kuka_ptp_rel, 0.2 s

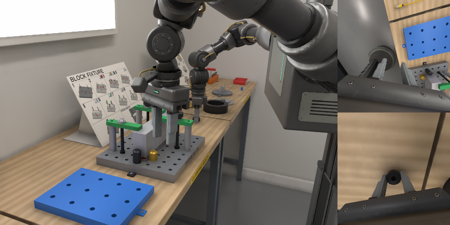R joints 92 73 -122 107 -61 -8 -59, 380 -515 17, 0 -1 -100, 1 -100 1, 36. L joints 123 39 -114 132 -72 17 50, 410 260 242, 0 0 -100, 76 -65 0, 39. Torso joints 804. Base. Camera 302 903 514, 14 -94 -32, -99 -16 3

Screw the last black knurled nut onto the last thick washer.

R: GRIP(25.2)
